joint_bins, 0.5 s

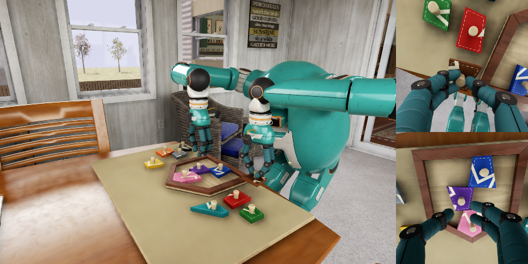R joints 123 40 -79 89 98 -89 -13, 510 2 104, -1 0 -100, 1 100 0, 25, tips 0 -22 145, 12 21 147, -12 20 147. L joints 105 77 -67 123 -84 89 -4, 437 197 85, 0 0 -100, 26 -97 0, 6, tips 0 13 145, 12 -10 147, -12 -10 147. Torso joints 355. Base. Camera 942 641 403, -53 -79 -29, -83 56 0

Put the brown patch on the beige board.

113 128 121 136 112 141 133 52 128 128 128 128 128 128 128 128 128 119 123 114 128 112 115 129 0 128 128 128 128 128 128 128 128 128 127 128 128 128
